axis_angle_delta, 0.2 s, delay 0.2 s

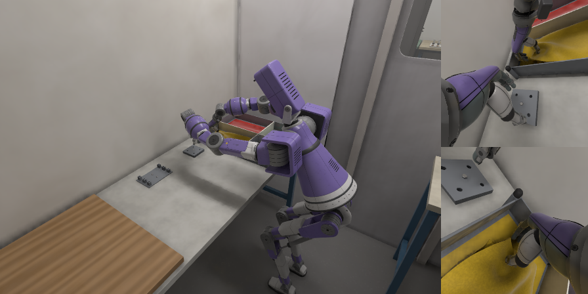R 709 -137 828, -18 -18 -97, 94 27 -23, 41, tips 15 18 124, 21 74 125, 4 74 125, -13 75 122. L 700 67 903, -6 8 -99, -58 81 10, 70, tips 15 -4 125, 21 -89 125, 4 -89 125, -13 -90 122. Base. Camera -335 1154 1760, 52 -68 -52, -80 -60 -2

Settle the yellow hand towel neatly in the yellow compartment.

right position: -0.1 0.5 0.0; rotation: -0.32 -0.14 0.94 10.9; gripper: 4.9; thumb: 0.0 -0.5 0.1; index: 0.0 0.3 0.0; middle: 0.0 0.3 0.0; ring: 0.0 0.3 0.0
left position: 0.0 0.0 0.1; rotation: -0.18 -0.93 0.32 0.1; gripper: 7.0; thumb: 0.0 0.0 0.0; index: 0.0 0.0 0.0; middle: 0.0 0.0 0.0; ring: 0.0 0.0 0.0
base: 0.0 0.0 0.0
